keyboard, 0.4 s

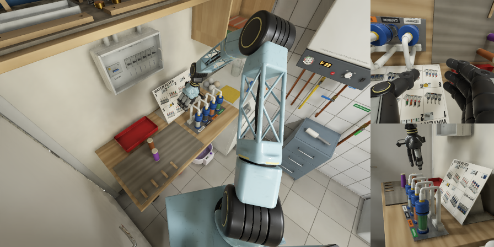R 17 786 795, -22 97 1, -69 -15 -71, 56, tips 0 -41 175, 30 38 178, 0 38 178, -30 38 178. Camera 1045, 0 78 62, 100 0 0

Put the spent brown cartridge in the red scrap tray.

> a80 f20 s67 i4 e2 j2
